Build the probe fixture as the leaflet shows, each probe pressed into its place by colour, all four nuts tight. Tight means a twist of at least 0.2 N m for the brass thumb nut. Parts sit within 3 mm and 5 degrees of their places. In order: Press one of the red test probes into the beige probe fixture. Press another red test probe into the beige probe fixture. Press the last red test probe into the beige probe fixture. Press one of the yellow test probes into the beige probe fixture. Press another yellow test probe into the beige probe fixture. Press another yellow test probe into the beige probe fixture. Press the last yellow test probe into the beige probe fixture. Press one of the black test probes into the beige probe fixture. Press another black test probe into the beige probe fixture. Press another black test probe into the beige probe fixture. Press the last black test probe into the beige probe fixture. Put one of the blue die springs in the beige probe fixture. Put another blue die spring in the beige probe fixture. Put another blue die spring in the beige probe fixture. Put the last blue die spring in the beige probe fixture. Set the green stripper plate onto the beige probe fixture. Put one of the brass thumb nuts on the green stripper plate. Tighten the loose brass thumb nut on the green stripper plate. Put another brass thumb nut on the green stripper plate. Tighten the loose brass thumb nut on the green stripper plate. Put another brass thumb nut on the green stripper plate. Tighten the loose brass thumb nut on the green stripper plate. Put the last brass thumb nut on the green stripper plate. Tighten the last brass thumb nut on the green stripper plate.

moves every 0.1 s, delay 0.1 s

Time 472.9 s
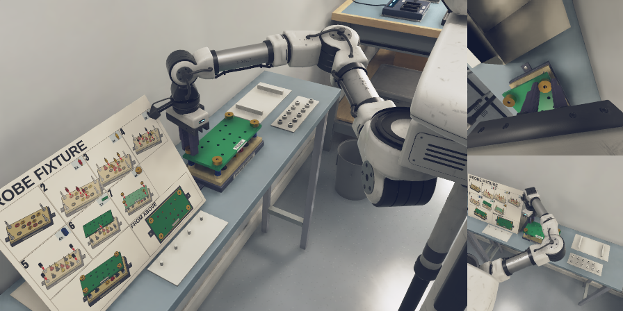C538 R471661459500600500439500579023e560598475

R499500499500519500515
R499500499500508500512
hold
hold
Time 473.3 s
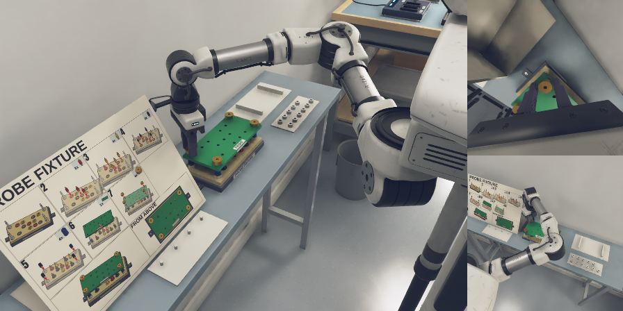C538 R471661459500600500453500588038e560597474

R500500501500495500500
R500500500500488500500
R500500500500480500500
R500500500500474500500
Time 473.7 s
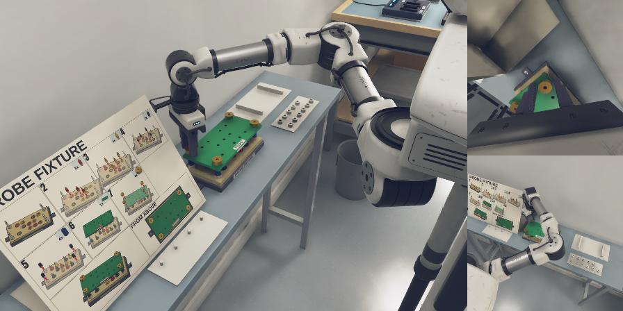C538 R471661459500600500440500580035e560597475

R500500500500466500500e500511502
R500500500500458500500
R500500500500452500500
R500499500500450500500
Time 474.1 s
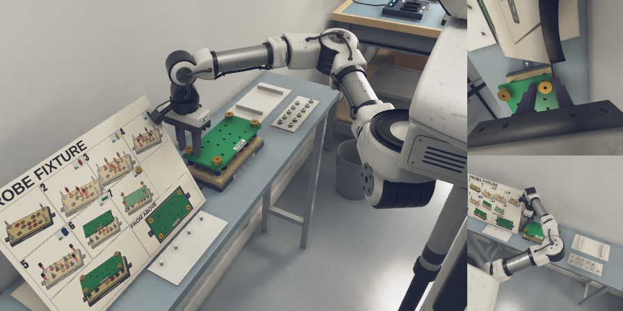C538 R471661459500600500407500536035e560602476

R501501500500450500500
R500501500500450500500
R500501501500450500500
R500500501500450500500
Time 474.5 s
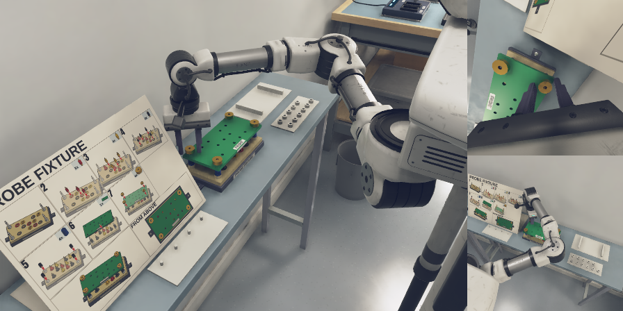C538 R471661459501600500406500467035e560605476

R501500501500450500500
R501500500500450500500
R500500500500454500500
R500499500500461501500
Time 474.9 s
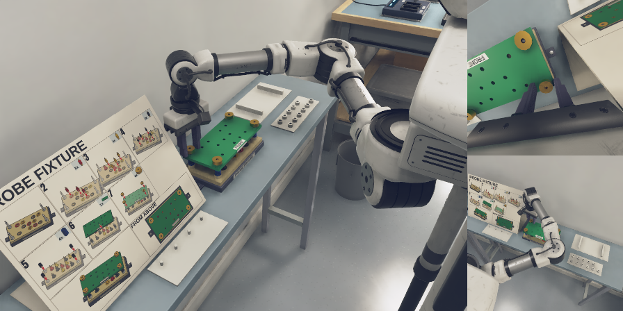C538 R471661459501600500448500415035e560608477

R500499500500473500500
R500500500500487500500
R500500499500496500500
R500500500
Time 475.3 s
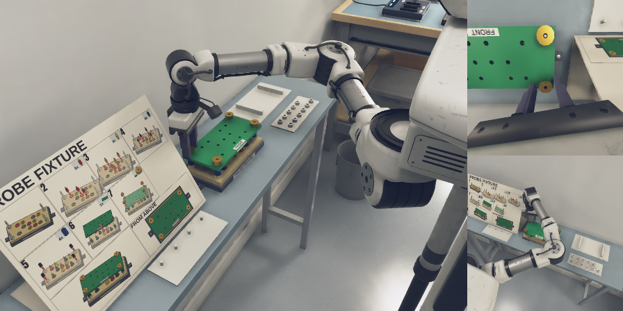C538 R471661459500600500471500404035e560609477

R500500500
hold
hold
R500500500500500500465
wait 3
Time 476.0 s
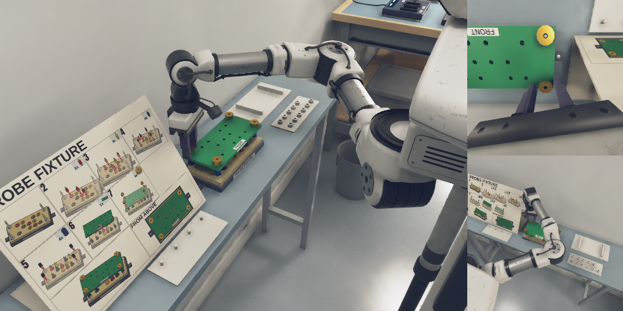C538 R471661459500600500471500404033e560609477

hold
hold
R500500501500504500500
R500500501500512500500
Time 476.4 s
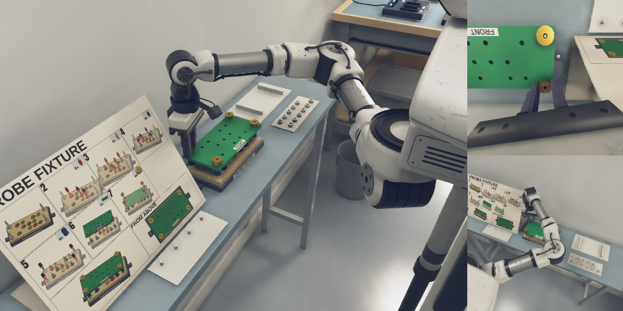C538 R471661459500600500471500404023e560609477

R500500501500523500500e500500500
R500500501500536500500
R500500501500545500500
R500500501500549500500
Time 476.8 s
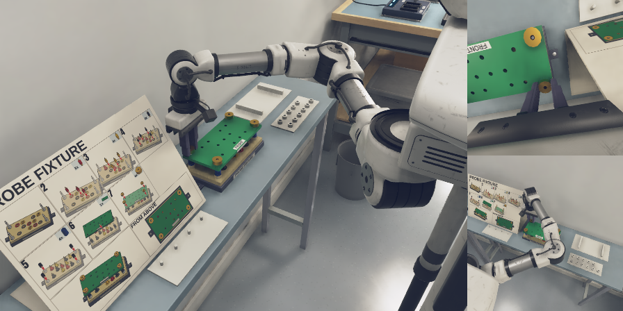C538 R471661459500600500438500422023e560608477

R499500501500550500500
R499500501500551500500
R499500501500551500500e500493499
R499500502500551500500
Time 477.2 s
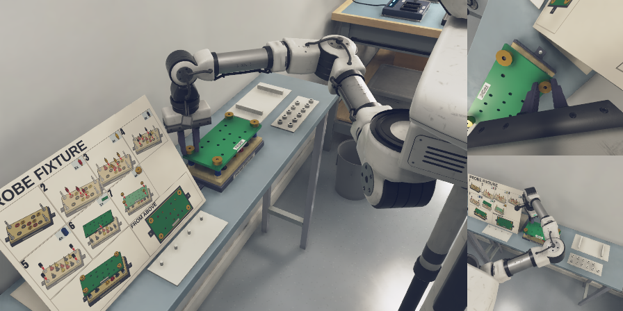C538 R471661459500600500402500480023e560604476

R499500501500551500500
R499500501500551500500
R500500501500551500500
R500500501500549500500
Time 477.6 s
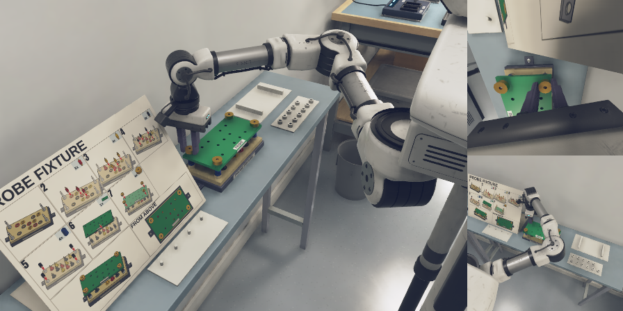C538 R471661459500600500413500549023e560600475

R500500501500542500500
R499500501500532500500e499496498
R499500501500520500515
R499500501500509500512
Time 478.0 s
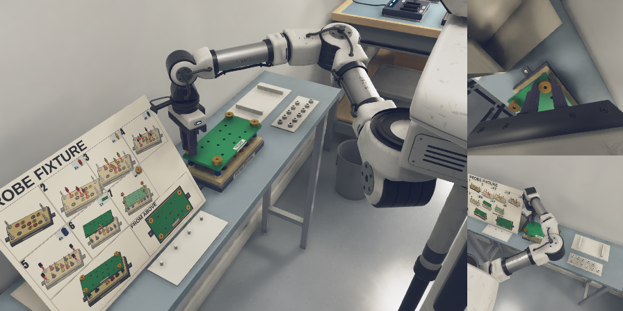C538 R471661459500600500449500586023e560598474

hold
hold
hold
R500500499
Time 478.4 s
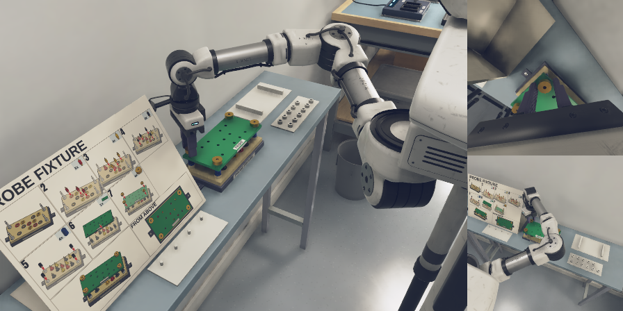C538 R471661459500600500453500588035e560598474

R500500499500496500500
R500500500500488500500
R500500500500480500500
R501500500500474500500
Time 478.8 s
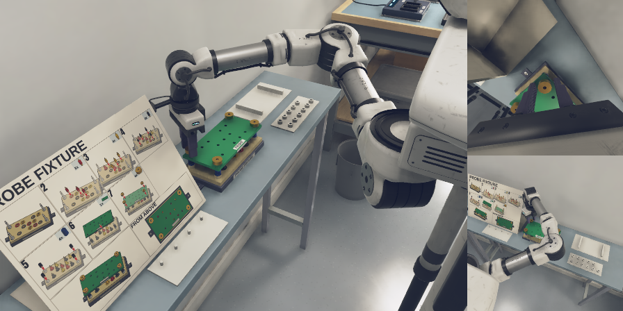C538 R471661459500600500444500583035e560598475

R501500500500466500500
R500500500500458500500
R500500500500452500500
R500500500500450500500
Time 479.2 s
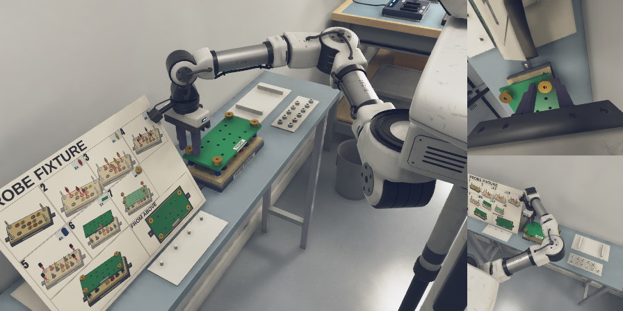C538 R471661459500600500411500545035e560601475

R500501500500450500500
R500501500500450500500
R500500500500450500500
R500499500500450500500
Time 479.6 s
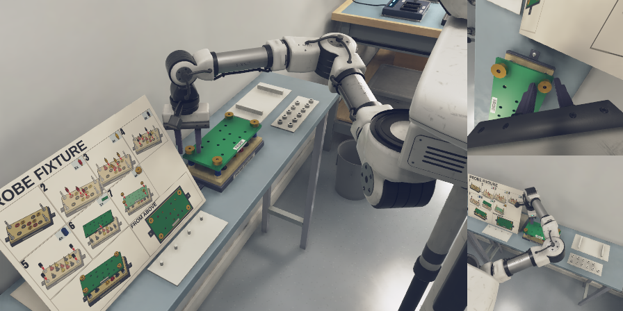C538 R471661459501600500403500476035e560605476

R500499500500450500500e499511502
R500500500500450500500
R500501500500454500500
R500501500500460500500
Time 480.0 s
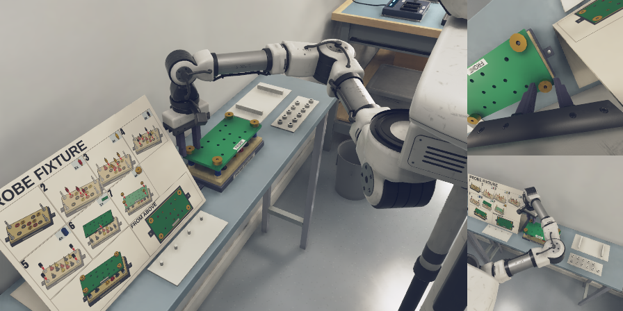C538 R471661459501600500442500419035e559609477

R500501500500472500500
hold
R500500500500497500500
hold
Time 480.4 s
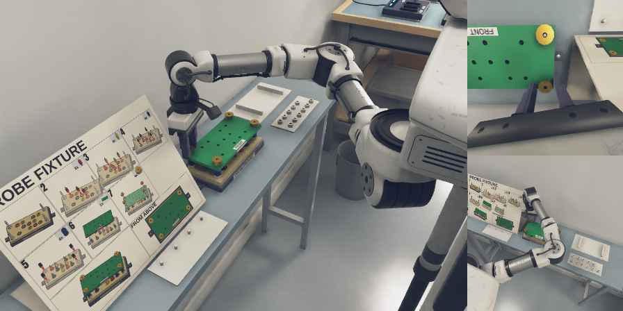C538 R471661459501600500471500404035e559610477

R500500500500500500465
hold
hold
hold
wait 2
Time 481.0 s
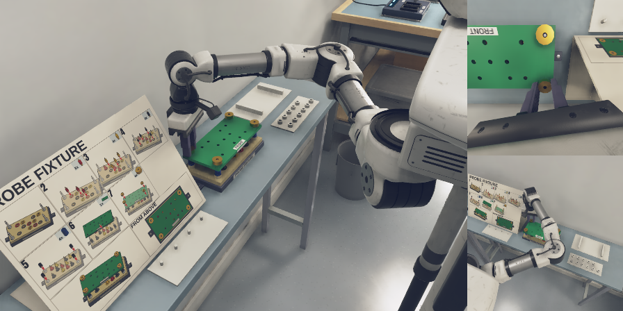C538 R471661459501600500471500404024e559610477

hold
hold
R500500500500504500500
R500500500500511500500
R500500501500523500500
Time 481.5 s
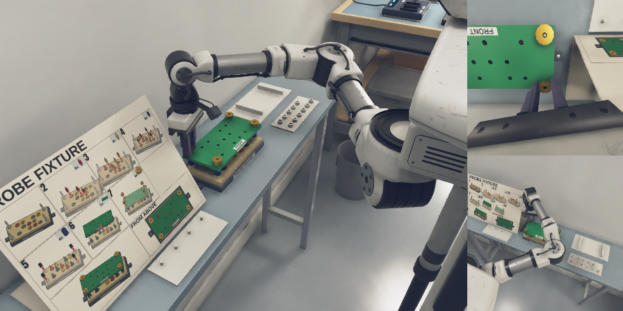C538 R471661459501600500467500406023e559609477

R500499501500536500500
R500499501500545500500
R500500500500548500500
R500500500501550500500e501494499
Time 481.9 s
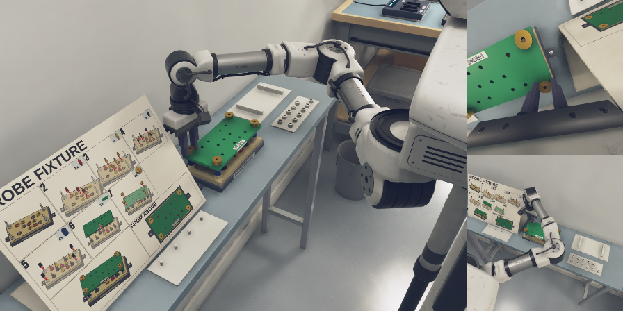C538 R471661459501600500425500434023e559607477

R500500500501550500500
R499499500500550500500
R499499500500550500500
R499499500500551500500
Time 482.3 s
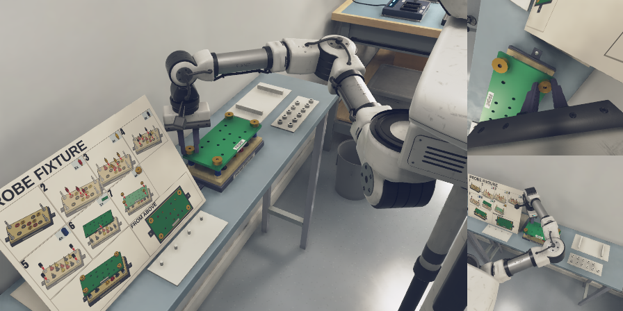C538 R471661459500600500400500498023e560604476

R499499500500551500500
R499499500500550500500
R499499500500548500500e500491498
R499499499500541500500
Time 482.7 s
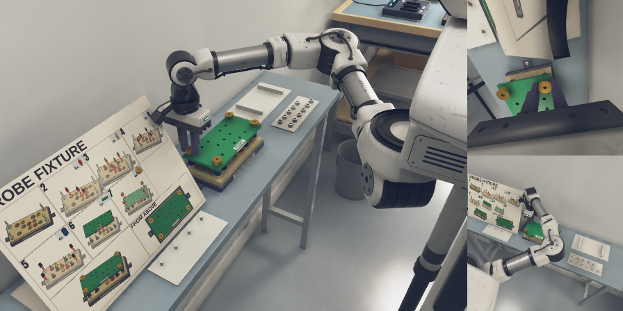C538 R471661459500600499423500564023e560599475

R499499499500531500500
R499499499500519500514
R499499499500508500512
hold
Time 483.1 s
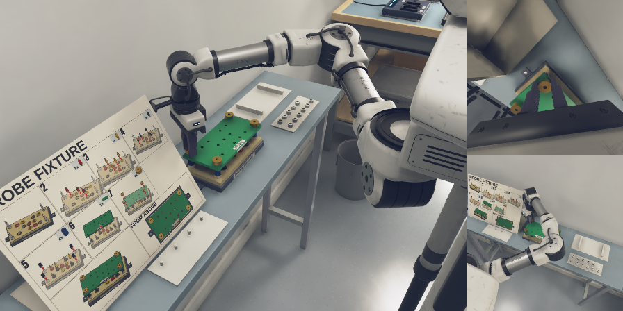C538 R471661459500600500453500588023e560597475

hold
hold
hold
R500500500500496500500
